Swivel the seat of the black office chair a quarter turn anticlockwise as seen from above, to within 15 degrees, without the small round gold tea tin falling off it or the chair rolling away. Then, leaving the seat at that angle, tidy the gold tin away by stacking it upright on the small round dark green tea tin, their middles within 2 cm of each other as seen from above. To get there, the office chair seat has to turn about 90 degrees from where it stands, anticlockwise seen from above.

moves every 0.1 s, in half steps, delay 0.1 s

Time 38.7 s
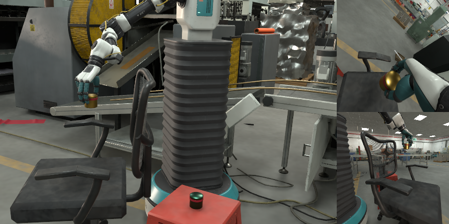C515 R422577587500600500458500409046t515514624i524576626m506575625r490542556l478542551e428513688

R539418459501494498500
R542420462500494500500
R544422461500494500500
R549424460500494500500
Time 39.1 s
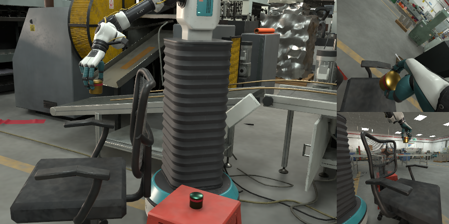C515 R430561578500600500462500407046t515514624i524576626m506575625r490542556l478542551e430512681

R552428462500494500500
R555432465
R556432466500496500500
R559436466500494500500
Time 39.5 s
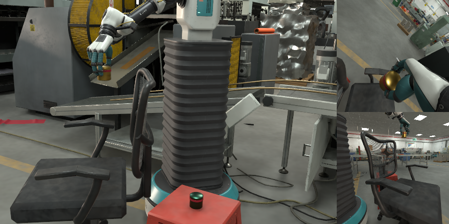C515 R440547570501600500465500406046t515514624i524576626m506575625r490542556l478542551e440519669

R566438466500494500500
R572442469499494502500
R577444470499494502500
R578446471500494500500
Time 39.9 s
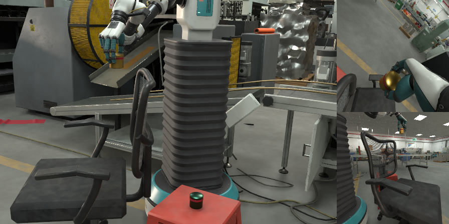C515 R454535563500600500470500405046t515514624i524576626m506575625r490542556l478542551e458525655

R580452475500494500500
R583458477500494500500
R587466478500494500500
R589470480500494500500
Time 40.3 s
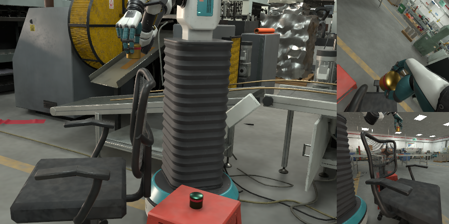C515 R471526557501600500474500403046t515514624i524576626m506575625r490542556l478542551e478525644

R589478483
R589484483499496502500
R592494485499494502500
R593502488500494500500
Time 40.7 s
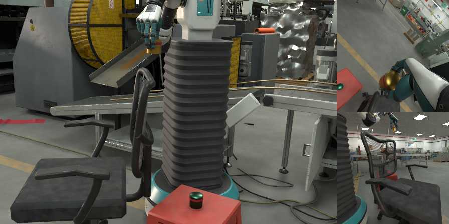C515 R490522553500600500477500403046t515514624i524576626m506575625r490542556l478542551e497523639

R593512491500494500500
R590522494500494500500
R585530494500494500500
R576536495498494499500
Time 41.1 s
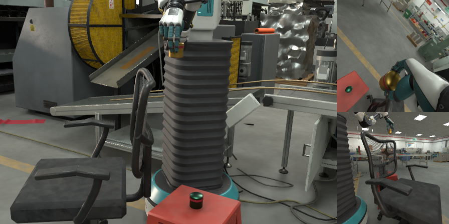C515 R509526551500600501482501402046t515514624i524576626m506575625r490542556l478542551e512523640

R569548497498494499500
R565562499500494500500
R558570501500496500500
R551576501500496500500
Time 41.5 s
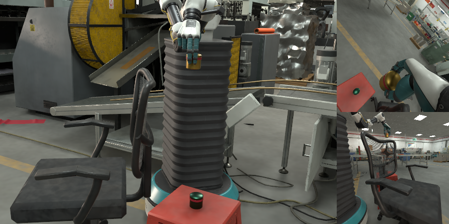C515 R523538550500600501486501401046t515514624i524576626m506575625r490542556l478542551e521525645

R542580503498494499500
R533584504498494499500
R523586503497494500500
R519586502499494502500
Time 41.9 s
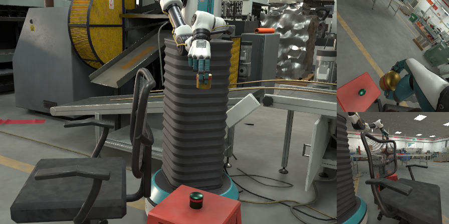C515 R531556550501600500490501401046t515514624i524576626m506575625r490542556l478542551e523529650

R513588503500494500500
R504588501
R496592502498496499500
R492590501498494499500
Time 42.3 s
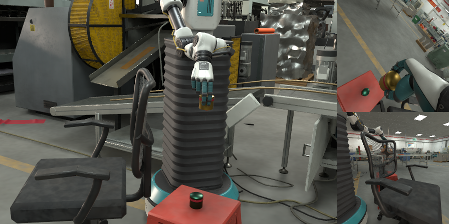C515 R533576550500600501493501400046t515514624i524576626m506575625r490542556l478542551e521532653

R489582501500494500500
R487572503499496502500
R492558501497496500500
R494550501
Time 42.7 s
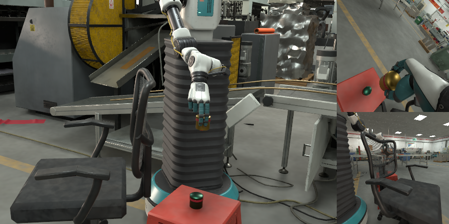C515 R531593550500600501497501400046t515514624i524576626m506575625r490542556l478542551e519532651

R494536498498498499500
R494528501500498500500
R497516500
R499508502
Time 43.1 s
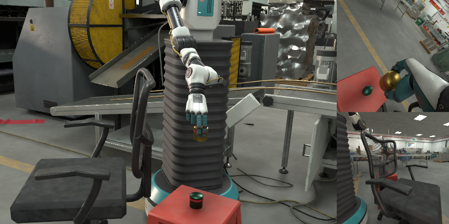C515 R530602549500600501499501400046t515514624i524576626m506575625r490542556l478542551e518529648

hold
R500498503
hold
hold
hold
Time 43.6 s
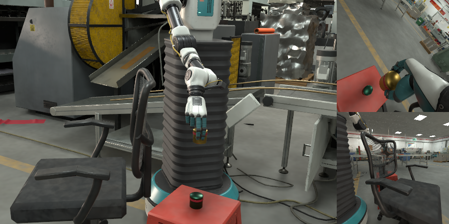C515 R529603549500600500499500400046t515514624i524576626m506575625r490542556l478542551e518529648

R505502504e500508500
R505512504e502520501
R503528505e502536501
R500536503e500546500
R502546501e500548497
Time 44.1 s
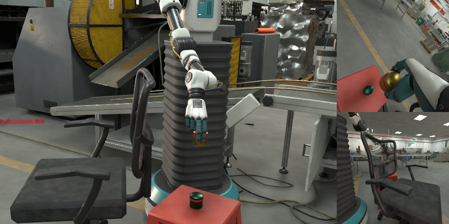C515 R530608550500600500499500400046t515514624i524576626m506575625r490542556l478542551e518535649

R502550501e499546494
R502544501e500546497
R500538503e500548500
R500534503e499550502
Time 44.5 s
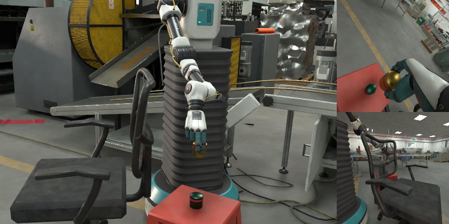C515 R530618549500600500499500400046t515514624i524576626m506575625r490542556l478542551e518546648

R502534504e500550503
R502534501500500500500e500548500
R502536501e500550500
R502538501e500552500
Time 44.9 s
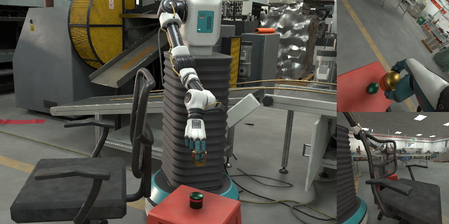C515 R530627550500600501499501400046t515514624i524576626m506575625r490542556l478542551e518556649

R500536503e500554503
R500536503e499554502
R500536503e500552500
R500538503e500550500
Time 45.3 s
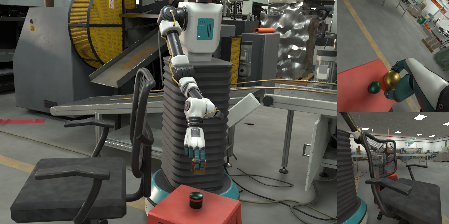C515 R530636550500600501499501400046t515514624i524576626m506575625r490542556l478542551e518568650

R502534501e500550500
R502534501e500552500
R502534501e500554500
R502534501e500554500
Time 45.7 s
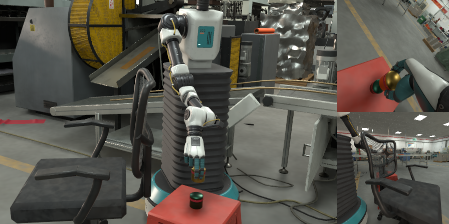C515 R530644550500600501499501400046t515514624i524576626m506575625r490542556l478542551e518579651

R500528500e502554501
R500520500e500556503
Re500538500
R503498500
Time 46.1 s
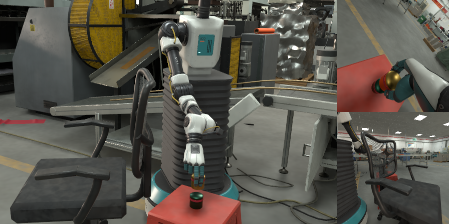C515 R530651550500600501499501400046t515514624i524576626m506575625r490542556l478542551e518590652

R501490498
hold
hold
hold
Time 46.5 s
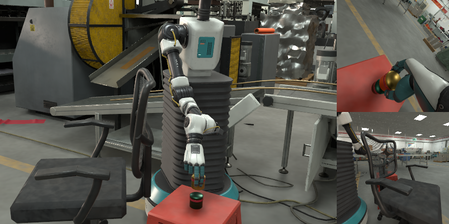C515 R530650549501600500499500400046t515514624i524576626m506575625r490542556l478542551e518590651

R500504503
R500510503
R499518504
R497520503
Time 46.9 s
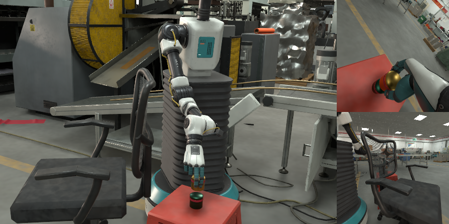C515 R530652549500600501499501400046t515514624i524576626m506575625r490542556l478542551e518589651

R497522503
R499520502
R499520504
R499516504
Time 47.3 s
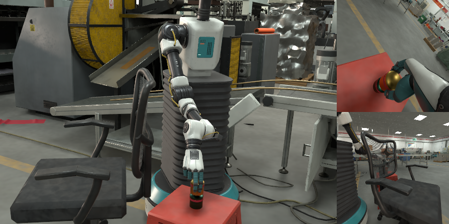C515 R529657549501600501499501400046t515514624i524576626m506575625r490542556l478542551e518589650

R500512503
R500512503
R499514504500500500500
R499516504t502519497i499491498m500494499r500501500
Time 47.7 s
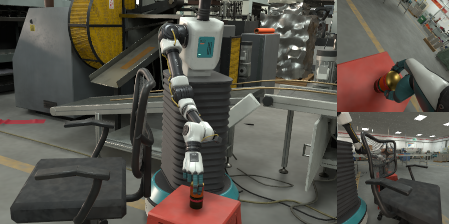C515 R529658549500600500499500400046t515514624i524575626m506574625r490542556l478542551e518588649

R502512504
hold
hold
hold
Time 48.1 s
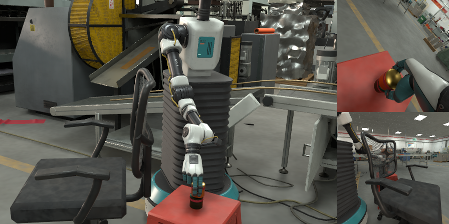C515 R529660549500600500499500400044t514516624i524576625m506572625r490543556l478542551e518588649

R501502506t501509499i499495499m500498499
R501500506t500499500i500499500m500499500
Rt500498500i500502500m500502500
R502498504t500496500i500504500m500504500
R502496504t500490500i500511500m500514500r500499502l500499501
